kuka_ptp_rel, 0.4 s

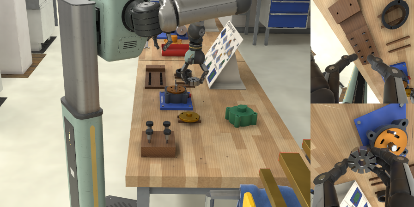R joints 101 20 -110 117 -70 1 51, 418 -59 117, 0 1 -100, -70 72 1, 53, tips 0 -36 144, 23 27 147, 0 35 146, -23 24 146. L joints 121 47 -127 119 -74 13 -84, 447 283 181, -7 7 -100, 49 -86 -10, 20, tips 0 20 145, 23 -102 129, 0 -18 147, -23 -102 129. Torso joints 805. Base. Camera -657 -1524 806, 47 78 -41, 86 -51 1

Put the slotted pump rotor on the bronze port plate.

R: PTP_REL {A1 2.21, A2 -7.14, A3 1.62, A4 6.79, A5 0.90, A6 0.11, A7 22.59}
R: GRIP(38.2)
L: PTP_REL {A1 -0.14, A2 -0.13, A3 -0.02, A4 -0.17, A5 0.08, A6 -0.03, A7 -0.04}
L: GRIP(20.3)
